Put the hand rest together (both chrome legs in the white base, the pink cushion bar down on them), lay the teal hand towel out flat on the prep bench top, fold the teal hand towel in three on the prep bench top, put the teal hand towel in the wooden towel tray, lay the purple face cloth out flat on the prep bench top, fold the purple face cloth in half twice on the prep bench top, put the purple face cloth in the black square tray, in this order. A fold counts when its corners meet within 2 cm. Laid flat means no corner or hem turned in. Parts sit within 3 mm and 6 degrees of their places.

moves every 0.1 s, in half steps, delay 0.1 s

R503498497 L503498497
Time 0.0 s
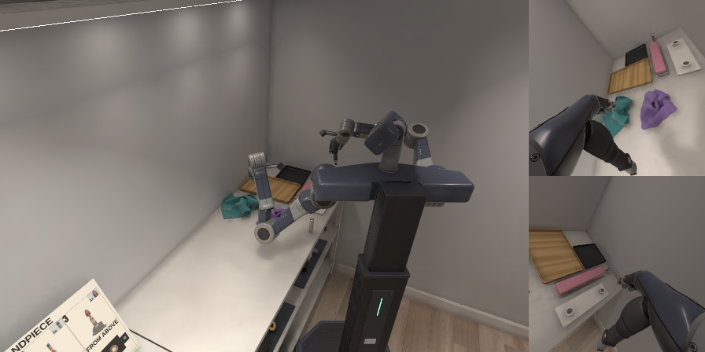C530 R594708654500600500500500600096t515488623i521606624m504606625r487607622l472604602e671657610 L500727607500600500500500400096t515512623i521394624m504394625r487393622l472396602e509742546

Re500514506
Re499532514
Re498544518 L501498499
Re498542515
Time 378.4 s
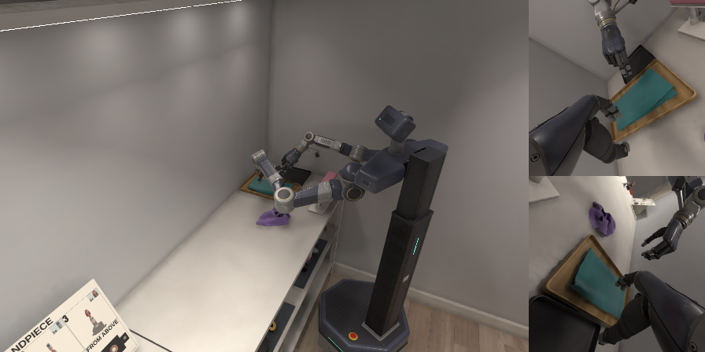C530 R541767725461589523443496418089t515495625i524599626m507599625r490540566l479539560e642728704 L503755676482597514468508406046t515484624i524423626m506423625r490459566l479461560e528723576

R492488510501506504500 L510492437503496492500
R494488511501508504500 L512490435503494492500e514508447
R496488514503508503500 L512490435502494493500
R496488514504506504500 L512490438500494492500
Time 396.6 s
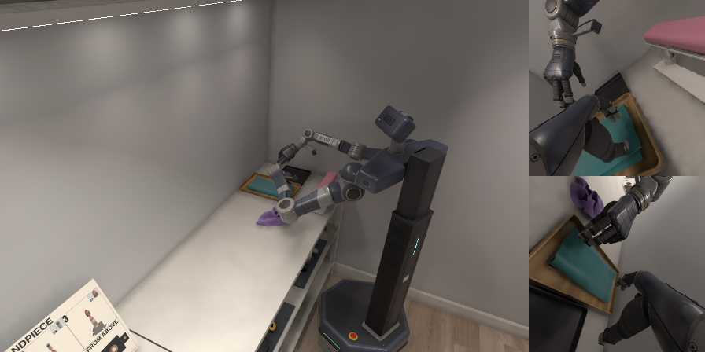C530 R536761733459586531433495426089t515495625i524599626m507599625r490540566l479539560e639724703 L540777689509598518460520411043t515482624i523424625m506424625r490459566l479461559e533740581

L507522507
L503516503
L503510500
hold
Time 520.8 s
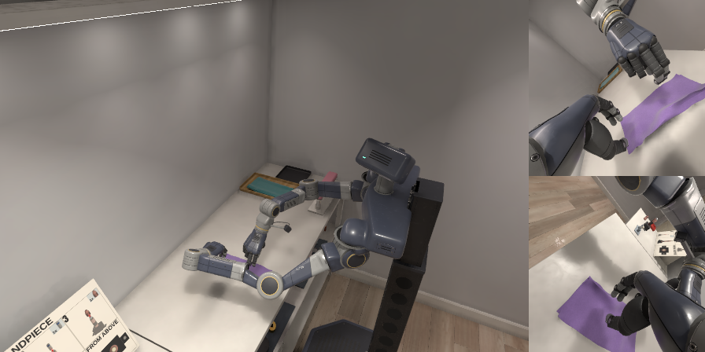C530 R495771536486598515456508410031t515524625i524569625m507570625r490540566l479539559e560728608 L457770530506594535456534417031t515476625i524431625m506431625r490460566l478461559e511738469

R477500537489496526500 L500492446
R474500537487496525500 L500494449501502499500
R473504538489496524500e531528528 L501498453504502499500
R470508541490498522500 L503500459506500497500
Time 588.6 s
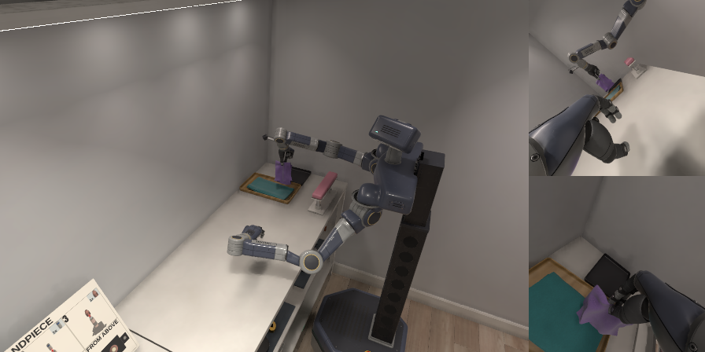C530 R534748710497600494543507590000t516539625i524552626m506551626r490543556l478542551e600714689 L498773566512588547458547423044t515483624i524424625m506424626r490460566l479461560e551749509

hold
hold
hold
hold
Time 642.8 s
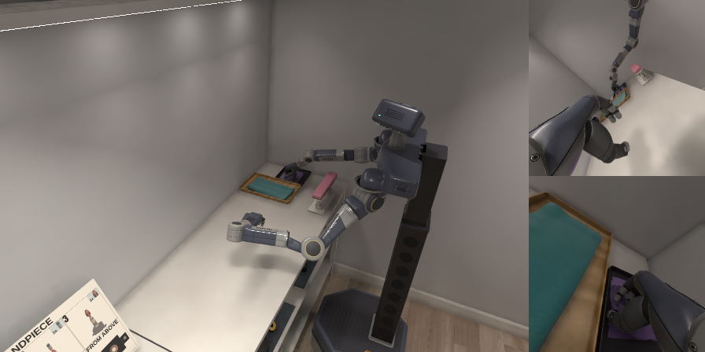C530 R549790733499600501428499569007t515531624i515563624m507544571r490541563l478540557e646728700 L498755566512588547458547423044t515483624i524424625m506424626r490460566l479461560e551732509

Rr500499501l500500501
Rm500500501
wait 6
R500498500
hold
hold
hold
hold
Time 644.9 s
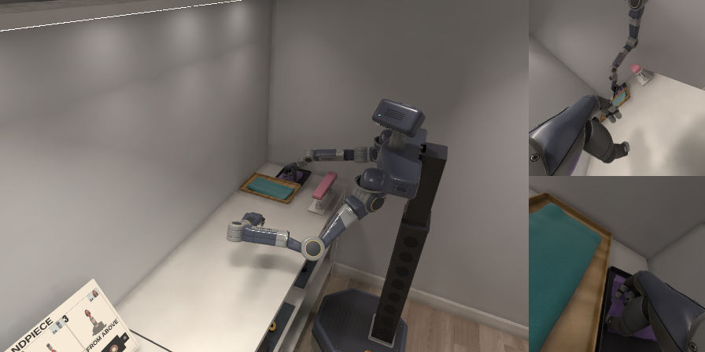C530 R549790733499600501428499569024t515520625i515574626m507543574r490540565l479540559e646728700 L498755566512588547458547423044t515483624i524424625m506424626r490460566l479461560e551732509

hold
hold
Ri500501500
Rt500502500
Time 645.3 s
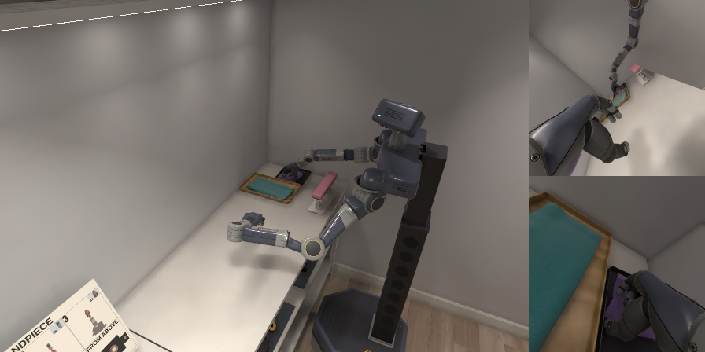C530 R549790733499600501428499569033t515515624i515582625m507543574r490540566l479540559e646728700 L498755566512588547458547423044t515483624i524424625m506424626r490460566l479461560e551732509

Rt501509499i501492500m500500499r500500499
Rt501515498i501485499m500500497r500500497l500500497
Rt502519497i502480498
Rt501512498i501488498m500500497r500500497
Rt499488502i499510501m500500502r500500502l500500502
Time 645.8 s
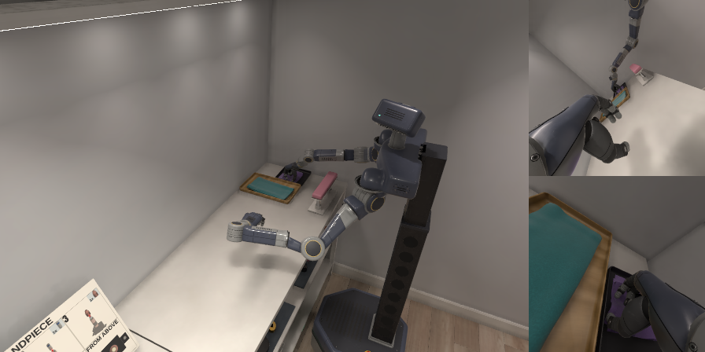C530 R549790733499600501428499569012t516528622i516568624m507543572r490540563l479540557e646728700 L498755566512588547458547423044t515483624i524424625m506424626r490460566l479461560e551732509

Rt498482503i498515502r500500502l500499503
Rt499484502
Ri499506501r500500502
Ri500504500
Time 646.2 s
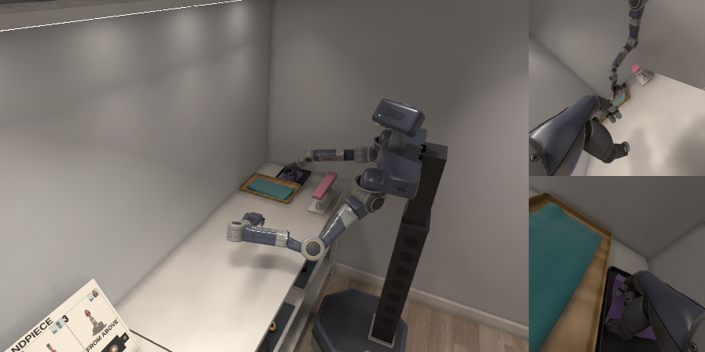C530 R549790733499600501428499569027t515517624i515577625m507543574r490540565l479539559e646728700 L498755566512588547458547423044t515483624i524424625m506424626r490460566l479461560e551732509

Ri500503500
hold
hold
hold
R501492501
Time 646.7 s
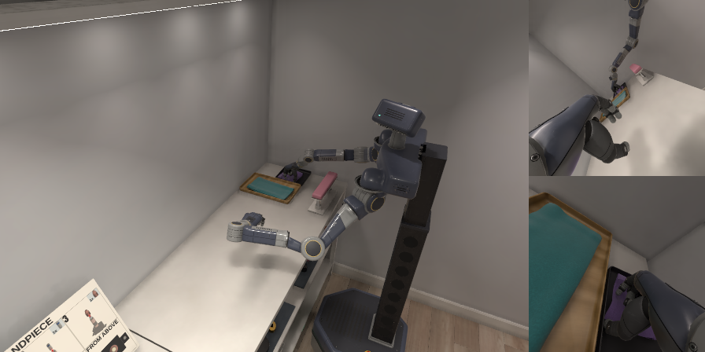C530 R549790733499600501428499569032t515515624i515580625m507543574r490540566l479539559e646728700 L498755566512588547458547423044t515483624i524424625m506424626r490460566l479461560e551732509

R500484500i500500501
R500482500i500499500
R501484499i500498500e497488506
R504480499
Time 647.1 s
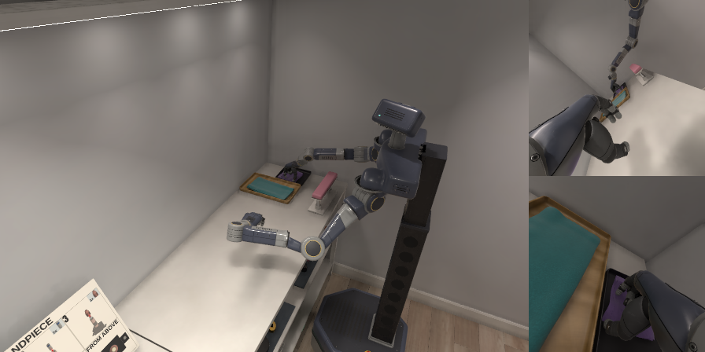C530 R549787733499600501428499569032t515515624i515580626m507543574r490540566l479539559e646727701 L498755566512588547458547423044t515483624i524424625m506424626r490460566l479461560e551732509

R507476499500498500500
R510478502500488497500
R511482503499478496500
R512486505496476496500
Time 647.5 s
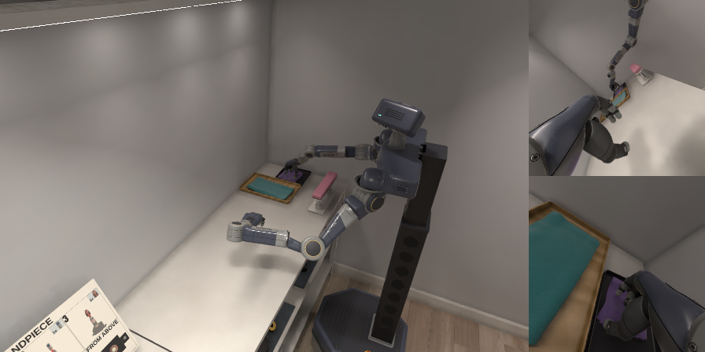C530 R550783733500600501423500564031t515515624i515579625m507543574r490540566l479539559e648724702 L498755566512588547458547423044t515483624i524424625m506424626r490460566l479461560e551731509

R515488505496476496500
R517488504497476494500
R518488502497474494500
R517488504496474496500e503484506
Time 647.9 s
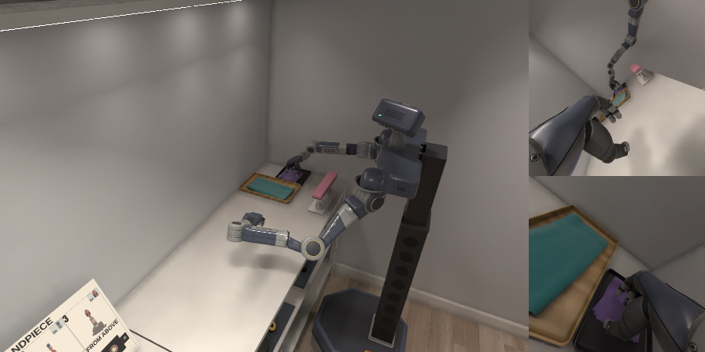C530 R553780734505600499413505549031t515515624i515579625m507543574r490540566l479539559e650721703 L498755566512588547458547423044t515483624i524424625m506424626r490460566l479461560e551731509

R517486507496476496500
R515490505496478496500
R514494504496482496500
R510494502499486496500
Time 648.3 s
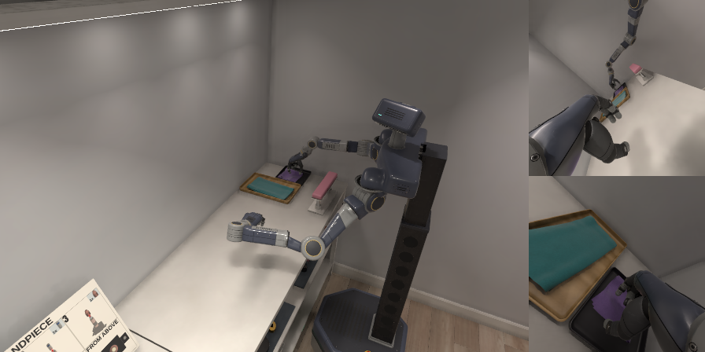C530 R557778736509600497406509532031t515515624i515579625m507543574r490540566l479539559e651719704 L498755566512588547458547423044t515483624i524424625m506424626r490460566l479461560e551731509

R507494499500492497500
R504496499500496500500
hold
hold
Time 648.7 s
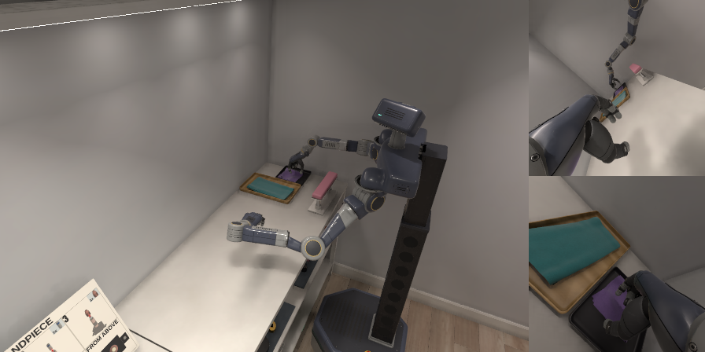C530 R558777736510599497404511527031t515515624i515579625m507543574r490540566l479539559e651718705 L498755566512588547458547423044t515483624i524424625m506424626r490460566l479461560e551731509

hold
R502500496t500505500i500495500
R502500496501498501500
R499504496501494501500i500495500
R497508494501490501500t500504500i500494500
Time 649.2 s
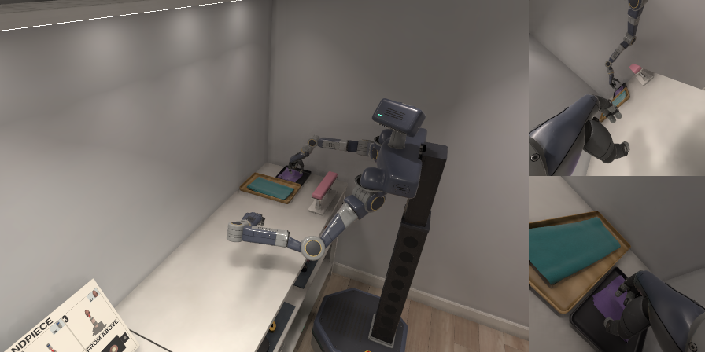C530 R558778736510599498404510526026t515518624i515575626m507543574r490540566l479539559e651719704 L498755566512588547458547423044t515483624i524424625m506424626r490460566l479461560e551731509

R498508491503488503500
R498510491503488503500t500503500
R498510491504488502500t499500500i500498500
R499510490506488503500t500507499i501491498m500500499r500501499l500501499
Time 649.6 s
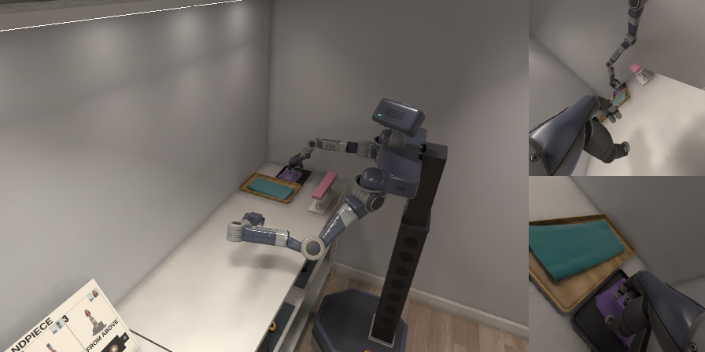C530 R557780734508600500402508518020t515522624i515570626m507543574r490540566l479539559e651721704 L498755566512588547458547423044t515483624i524424625m506424626r490460566l479461560e551731509

R499510490504486504500t500502500i500499500m500500501r500501500l500501500
R499512490503486503500t501507499i501493499m499500500r500500499
R498512489503488503500t500499501i500504501m500500501r500500501l500500501
R496510490503488503500
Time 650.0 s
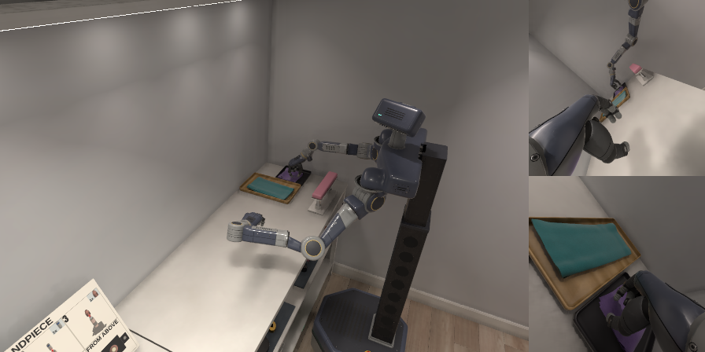C530 R556783733506600504401506508014t515526624i515566625m506543574r490541566l479540559e651723703 L498755566512588547458547423044t515483624i524424625m506424626r490460566l479461560e551731509

R499508493503488503500
R499506493503490503500t500499500i499502500
R502504496501494501500
R500502497500496500500
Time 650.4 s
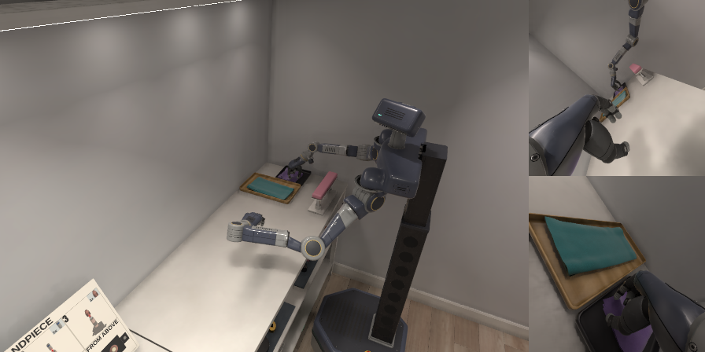C530 R555785731504600506400504500016t515525625i516569626m507543574r490540567l478539560e651725702 L498755566512588547458547423044t515483624i524424625m506424626r490460566l479461560e551731509

hold
hold
hold
R506502497
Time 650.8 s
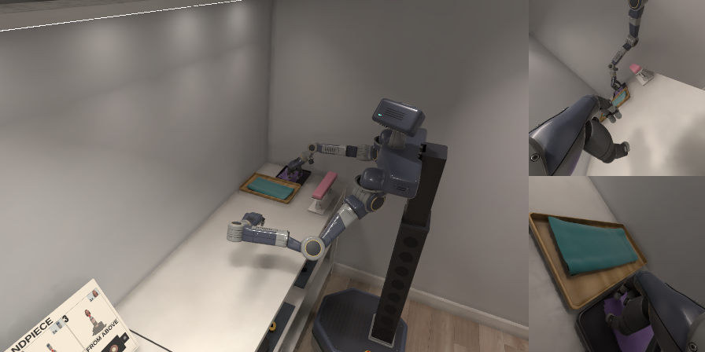C530 R555785731504600506400504498016t515525624i515569625m507543574r490540567l478539560e650725701 L498755566512588547458547423044t515483624i524424625m506424626r490460566l479461560e551731509

R507504496e504498502
R509508498
R507508499
R506510497
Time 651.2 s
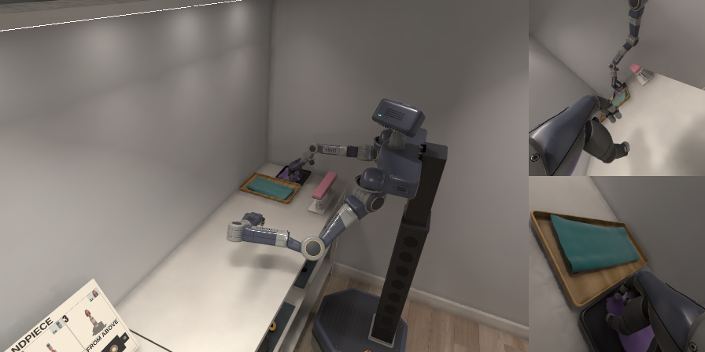C530 R556787730504600506400504498016t515524624i515569625m507543574r490540567l478539560e652725702 L498755566512588547458547423044t515483624i524424625m506424626r490460566l479461560e551731509

R506512497
R504510499
R501508499
R499506499
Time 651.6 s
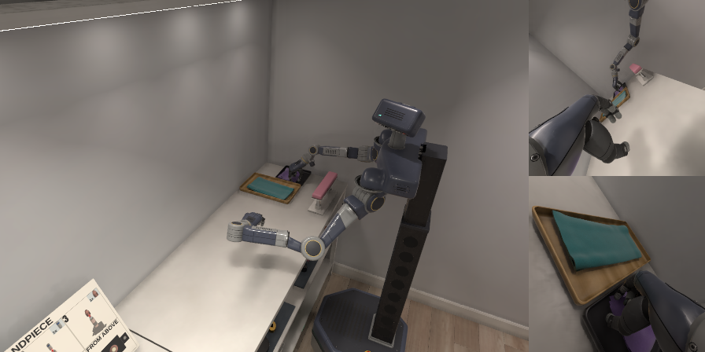C530 R557789730504600506400504498016t515524624i515569625m507543574r490540567l478539560e652727701 L498755566512588547458547423044t515483624i524424625m506424626r490460566l479461560e551731509

R501504499
R501502499
Ri500501500
R501502499
hold
Rt500504500i500497500
R503502497t500505500
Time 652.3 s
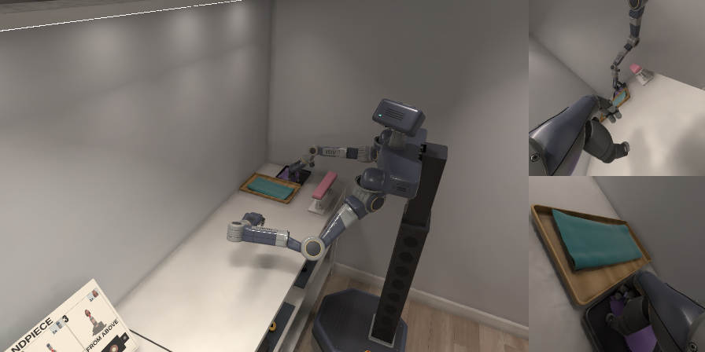C530 R556790730503600506400503498016t515525624i515568625m507543574r490540567l478539560e651727701 L498755566512588547458547423044t515483624i524424625m506424626r490460566l479461560e551731509

Rt500505500i500496500
R503502497501500499500t500503500i500496500
R502502496t500503499i501497499m500500499r500500499
Rt500508498i501493498m500500497r500500497l500500498
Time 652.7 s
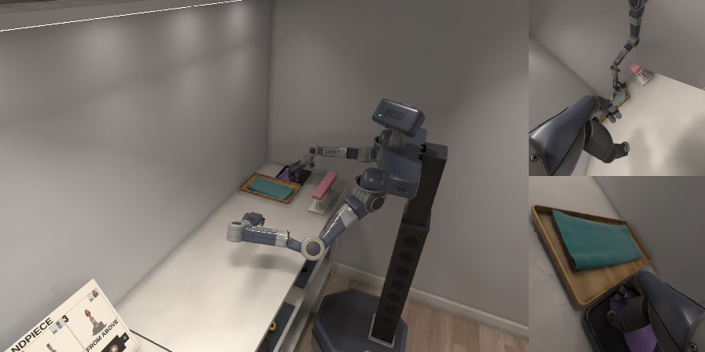C530 R556790730503600507400503498009t515530624i515565625m507543574r490540567l478539560e652727701 L498755566512588547458547423044t515483624i524424625m506424626r490460566l479461560e551731509

Rt501510497i502491497l501500497
Rm500500497r500500497
Rm500500497r500500497l501501497
Ri500499500m500500497r500500497
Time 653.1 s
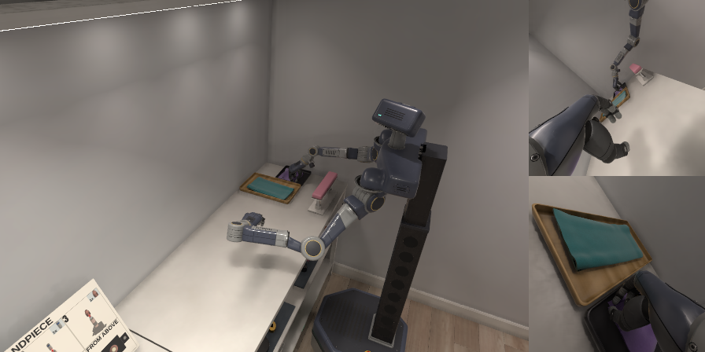C530 R556790730504600507400504498000t516539622i517556622m507543571r490540564l479539557e652727701 L498755566512588547458547423044t515483624i524424625m506424626r490460566l479461560e551731509

Rm500500497r500500497l500500498
Rt500501500i500499500m500500497r500500497l500500498
Rm500500497l500500498
R500496500m500500497r500501497l500501498
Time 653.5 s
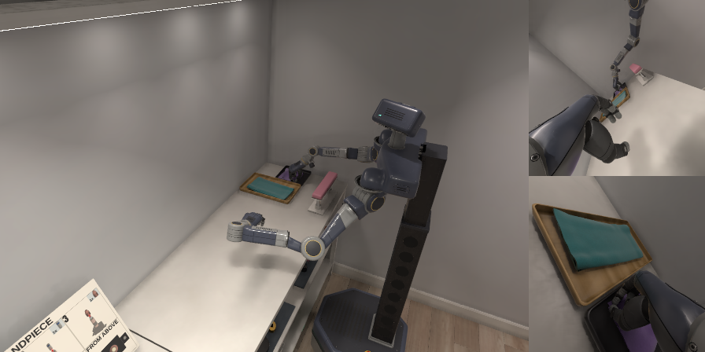C530 R556790730504600507400504498000t516540621i517555622m507543567r490540560l479540554e652727701 L498755566512588547458547423044t515483624i524424625m506424626r490460566l479461560e551731509

R501486501t500502500i500499500m500500497l500501498
R503478500m500501498
R504484499i500498500m500501498r499501499l500501499
R501494499t500502500m500501499r499501499l500501499
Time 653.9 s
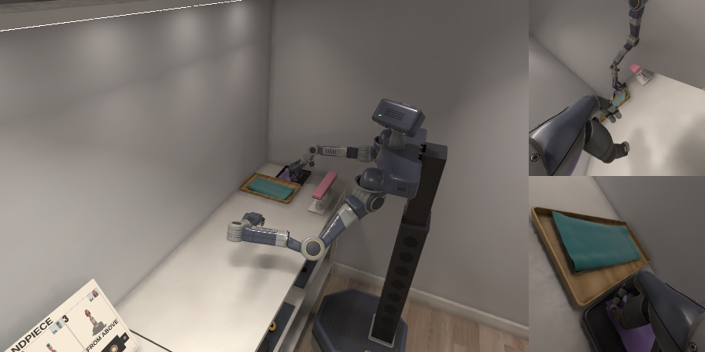C530 R556788730504600507400504498000t516541622i517554622m507544564r491541557l479541552e652726701 L498755566512588547458547423044t515483624i524424625m506424626r490460566l479461560e551731509

Rt499494502i498508502m499499511r500499509l500498508
Rt499498501i499504501m499499510r500499508l501497507
Rt499493502i499504502m499500509r500499508l501498507
Rt500500501r500500502l500500502
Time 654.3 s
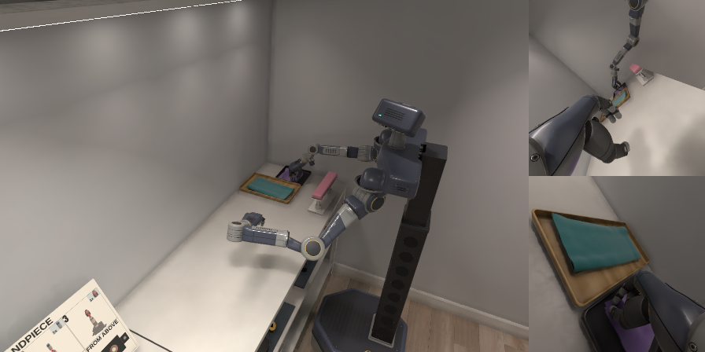C530 R556787730504600507400504498000t515538623i516559624m506543571r490540563l479539557e652726701 L498755566512588547458547423044t515483624i524424625m506424626r490460566l479461560e551731509

Rt501505499i501495499m500500498r500500499l500501499
R503494497t500498500i500500501m500500501r500500501l500500501
R503490497500502500500r500500501l500500501
R503484500500508500500t499494501i499503501
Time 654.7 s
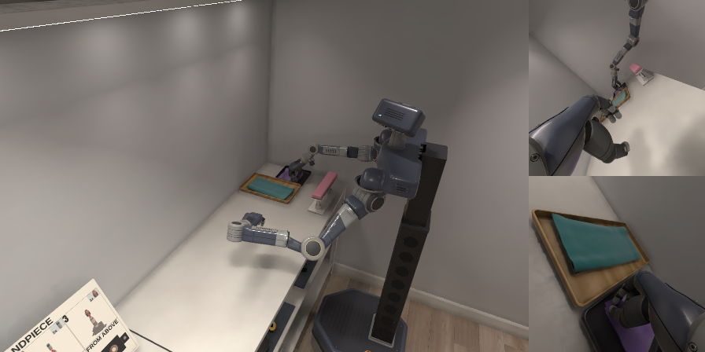C530 R556787730504600507400504498000t516539623i516557624m506543572r490540565l479540558e652726701 L498755566512588547458547423044t515483624i524424625m506424626r490460566l479461560e551731509

R503478500499510501500
R500476500499510501500e504484507
R499476499500510500500
R501482499500508500500
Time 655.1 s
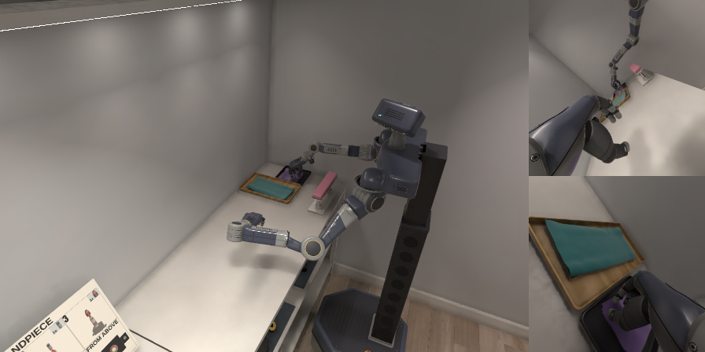C530 R556783730504600506400503505003t515534624i516559625m506544575r490540566l479539560e653724702 L498755566512588547458547423044t515483624i524424625m506424626r490460566l479461560e551731509

R501490499
hold
hold
R501498499
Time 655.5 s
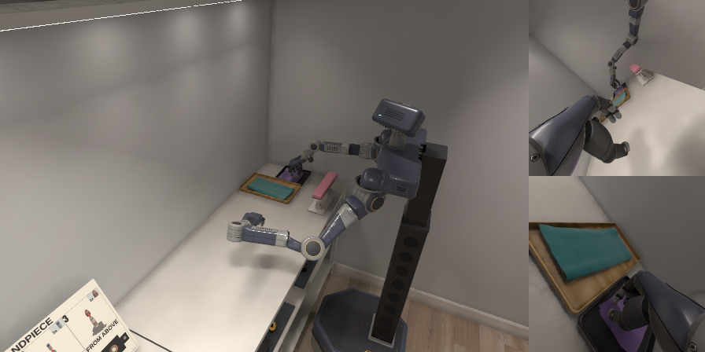C530 R556781730504600506400503508003t515534624i516559625m506544575r490540566l479539560e654723703 L498755566512588547458547423044t515483624i524424625m506424626r490460566l479461560e551731509

hold
R501498499500502500500t500496500i499505500
R500496500500504500500t500487500i499513500
R500496500500508500500t500480500i499521500
R501494499500516500500t500475500i499525500
R503494500500522500500t500473500i500526500
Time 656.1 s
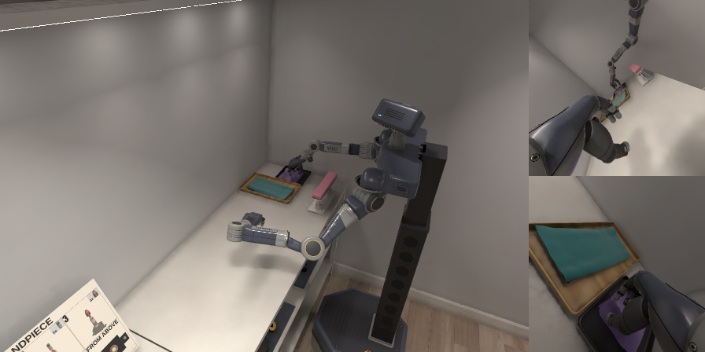C530 R556780730504600506401504512020t515523624i515571626m506544575r490540566l479539560e654722703 L498755566512588547458547423044t515483624i524424625m506424626r490460566l479461560e551731509

R503492500499528501500t501478500i501522499
R501490499499532501500t501483499i501515499
R501490499499534501500t500492499i500508499
R500490500499534501500e491492502
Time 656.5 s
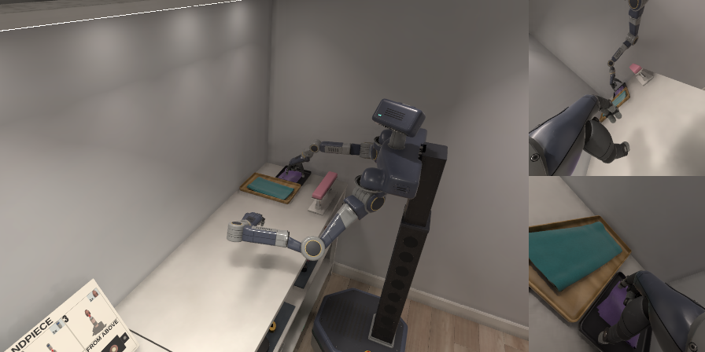C530 R556779730505600504405503532064t515493624i515601625m506544575r490540566l479539560e655722703 L498755566512588547458547423044t515483624i524424625m506424626r490460566l479461560e551731509

R500492500500532500500t500499500
R500492500500532500500
R500492497499534501500
R501492499499534501500
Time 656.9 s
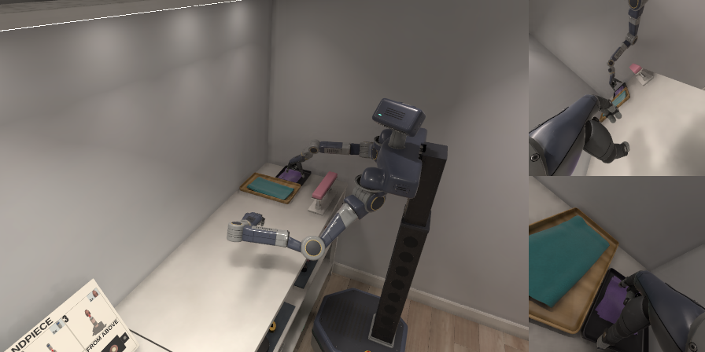C530 R556777730505600502416503555069t515489623i515602625m506544575r490540566l479539560e653721703 L498755566512588547458547423044t515483624i524424625m506424626r490460566l479461560e551731509

R501492499497534500500
R501490499497534500500e479496503
R501492499500532500500
R500492500500532500500
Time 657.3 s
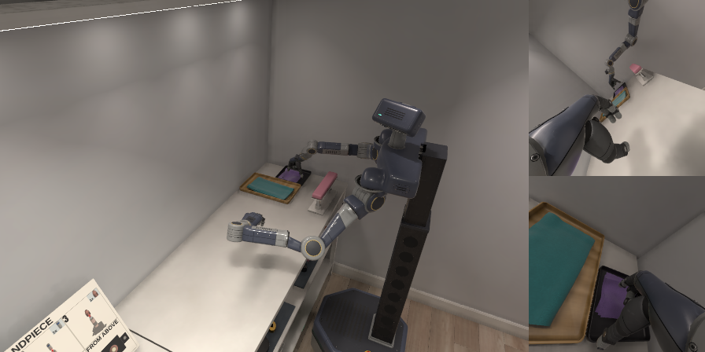C530 R556775730504600499434504575069t515489623i515602625m506544575r490540566l479539560e650722703 L498755566512588547458547423044t515483624i524424625m506424626r490460566l479461560e551731509

R500490500499534501500
R500490500499534501500
R500492500499532499500
R500492500499532499500e467490500
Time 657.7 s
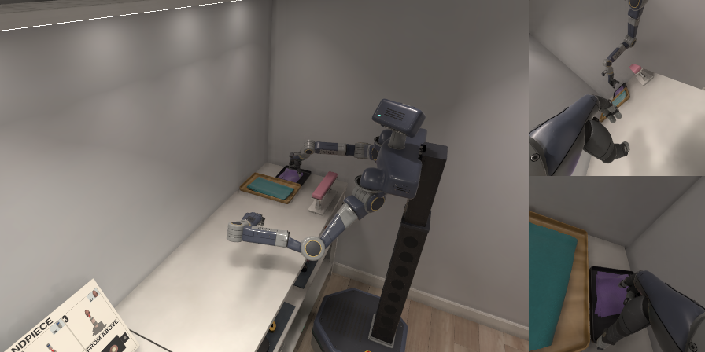C530 R555773730503600497455504589069t515489623i515602625m506544575r490540566l479539560e646722703 L498755566512588547458547423044t515483624i524424625m506424626r490460566l479461560e551731509

R500490500499532501500
R500490500499532501500
R501490499500534500500
R501490499499534499500
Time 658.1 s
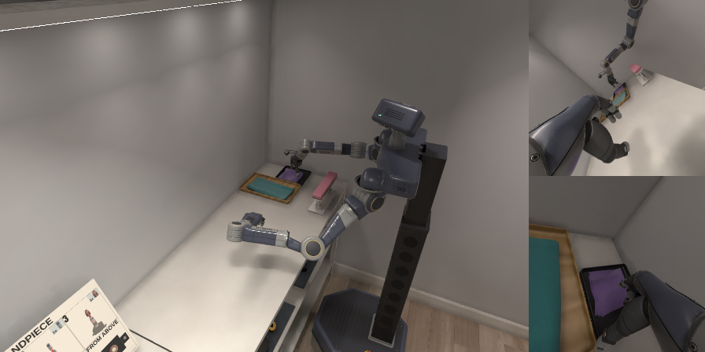C530 R555772730502600495478505597069t515489623i515602625m506544575r490540566l479539560e639721702 L498755566512588547458547423044t515483624i524424625m506424626r490460566l479461560e551731509

R501492499497532500500
R501494499499532501500
R503494500500530500500e472492496
R503494500500524500500
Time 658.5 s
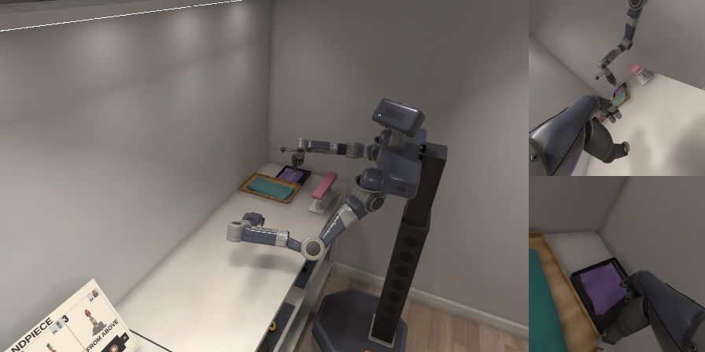C530 R555770730500600493504507600069t515489623i515602625m506544575r490540566l479539560e633721701 L498755566512588547458547423044t515483624i524424625m506424626r490460566l479461560e551731509

R501494499500518500500
R501494499500510500500
R503496500500504500500
hold
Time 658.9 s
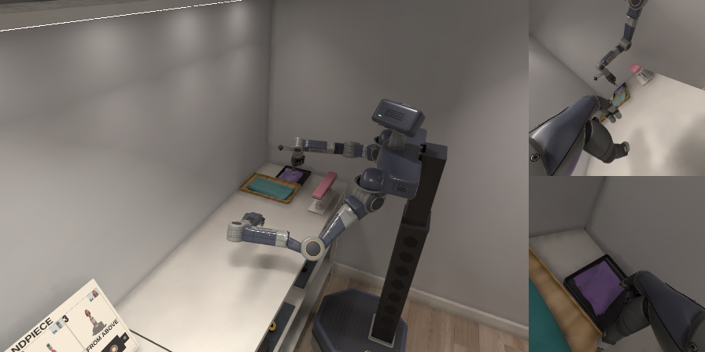C530 R555769730499600493518507598069t515489623i515602625m506544575r490540566l479539560e629720700 L498755566512588547458547423044t515483624i524424625m506424626r490460566l479461560e551732509

hold
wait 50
R500492494 L503498497t500507500i500492500m500492500
R498484491500498500500 L502494496t500516500i500483500m500483500
R494472484503496500500 L500490494t500523500i500477500m500477500
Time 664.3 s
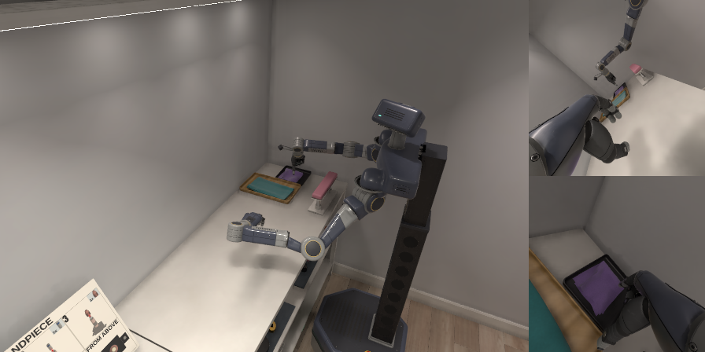C530 R555769729499600493518507598069t515489623i515602625m506544575r490540566l479539560e629720700 L498755566512588547458547423047t515484624i524423625m506422626r490460566l479461560e551732509

R491462475506494500500 L502488493t500521499i500480500m500479500
R487454468508490500500 L502488490
R486450464508490500500e486476502 L502486487m500495499
R485448460508490500500 L501482483
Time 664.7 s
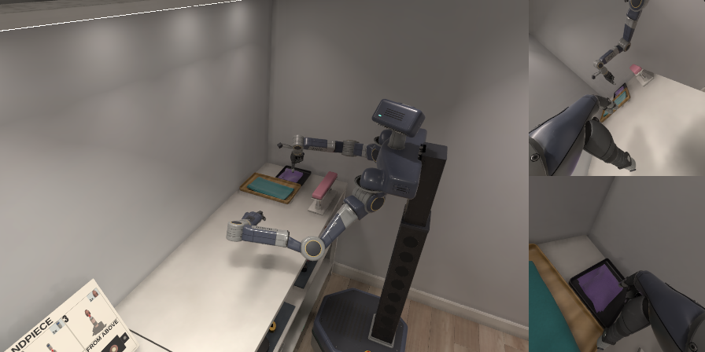C530 R552761725499600497513503599068t515489623i515602625m506544575r490540566l479539560e628717701 L498753565512588547458547423096t515509624i524397625m507397626r490460566l479461560e550731508

R483452454507490499500 L502478482
R481460449507490499500 L501482486
R483470445506492500500 L499488490
R482478441506494500500e465488488 L502492490
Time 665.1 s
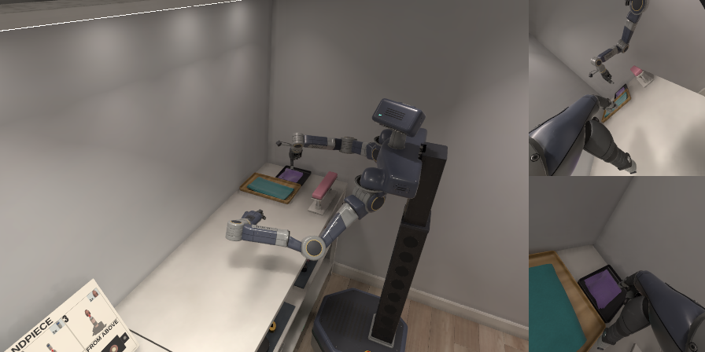C530 R548751715499600504506496600068t515489623i515602625m506544575r490540566l479539560e623713701 L497749561512588547458547423096t515510624i524396625m507396625r490460566l479461560e550729507

R479482438506494500500 L505492490
R478482437504494499500 L503490492
R479484438504494499500 L500488492
R482486438506494500500e461490478 L501490489
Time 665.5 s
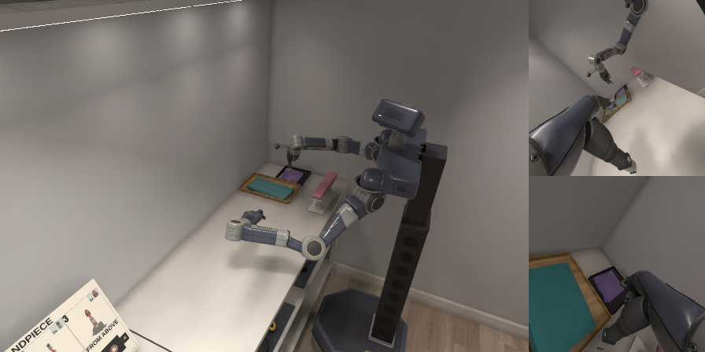C530 R543746701499600508501492600068t515489623i515602625m506544575r490540566l479539560e616711697 L497748559512588547458547423096t515510624i524396625m507396625r490460566l479461560e550728506

R485486438506494500500 L499490487
R483484440503494500500 L501488489
R480484440503492500500e460486474 L500488492
R480484440506492500500e462468475 L502490490
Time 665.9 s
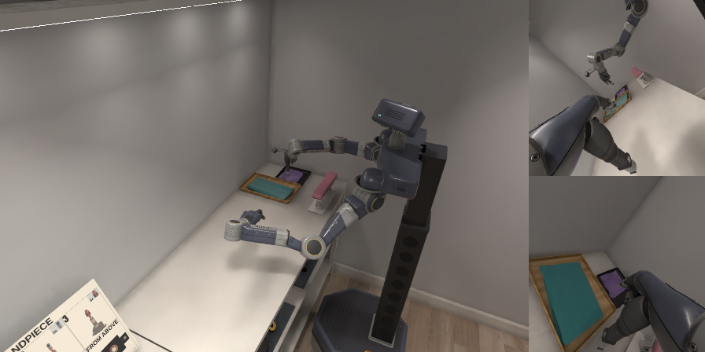C530 R538743688499599512496488599068t515489623i515602625m506544575r490540566l479539560e607709692 L496746556512588547458547423096t515510624i524396625m507396625r490460566l479461560e550727505

R482486438506494500500e460456474 L502488490
R483486437504494499500e460452471 L502488490
R483486437504494499500e461454468 L503488489
R482486438504494502500e461462463 L502488487
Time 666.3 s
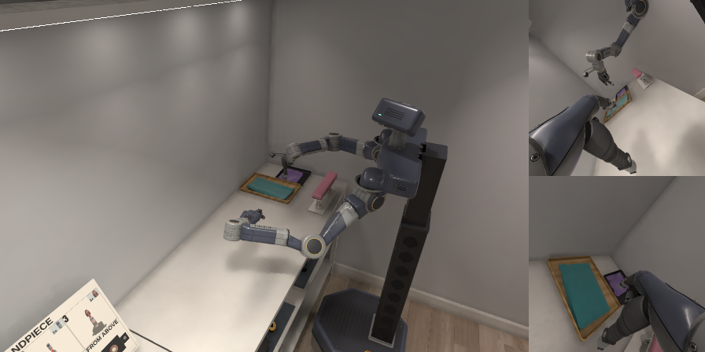C530 R533740674499599516491484598068t515489623i515602625m506544575r490540566l479539560e599701686 L496743554512588547458547423096t515510624i524396625m507396625r490460566l479461560e549725505

R480488440504494502500e464474457 L503488489
R480488445503494500500e467476457 L503486492e497484497
R485492454503494500500 L503492494
R490492468e482484474 L502494496
